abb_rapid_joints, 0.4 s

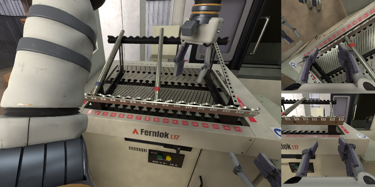R joints 73 33 83 117 -38 43 102, 438 70 899, 71 71 0, 71 -71 0, 62. L joints 167 27 30 79 -38 -93 32, 392 280 1114, 3 8 -100, -20 98 7, 59. Torso joints 436. Camera 63 75 1232, 50 72 -47, 82 -57 0
T_ROB_R: MoveAbsJ [72.9,33.1,83.0,117.0,-38.4,43.1,101.7], vmax, fine, tool0;
T_ROB_R: g_MoveTo 61.9;
T_ROB_L: MoveAbsJ [167.4,27.0,29.6,78.8,-38.0,-92.8,31.5], vmax, fine, tool0;
T_ROB_L: g_MoveTo 59.3;
Set_torso [436.3];

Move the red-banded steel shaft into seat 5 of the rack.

T_ROB_R: MoveAbsJ [72.8,33.0,83.0,116.9,-38.4,43.2,101.8], vmax, fine, tool0;
T_ROB_L: MoveAbsJ [170.3,33.0,26.5,79.2,-51.4,-86.0,37.9], vmax, fine, tool0;
